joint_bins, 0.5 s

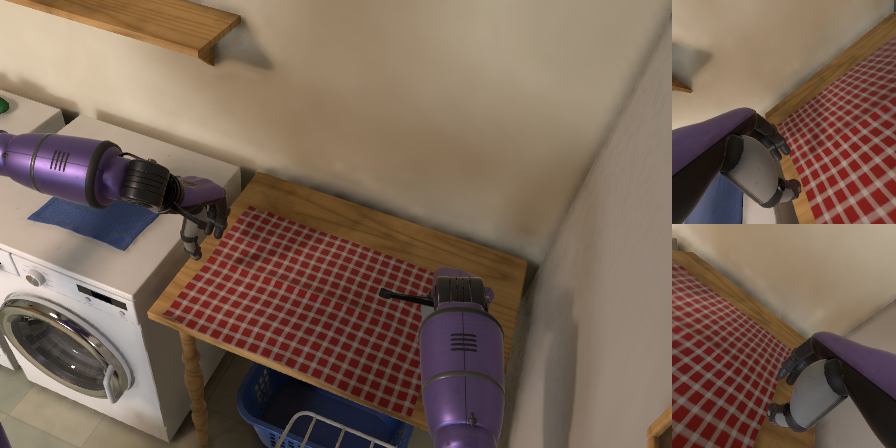R joints 114 75 -112 90 83 -51 19, 821 -736 109, 0 0 -100, 100 -2 0, 60, tips 26 39 217, 37 125 219, 7 125 219, -22 126 213, -48 130 191. L joints 98 4 -92 83 56 -82 81, 832 -125 109, 0 0 -100, -100 3 0, 60, tips 26 -39 218, 37 -125 220, 7 -125 219, -22 -126 212, -48 -130 191. Torso joints 382. Camera -44 -713 1222, 68 19 -70, 36 -93 9

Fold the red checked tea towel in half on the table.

113 113 127 109 132 145 126 91 128 128 128 128 128 128 128 128 128 128 128 128 128 128 128 121 122 121 109 123 142 123 91 128 128 128 128 128 128 128 128 128 128 128 128 128 128 128 126
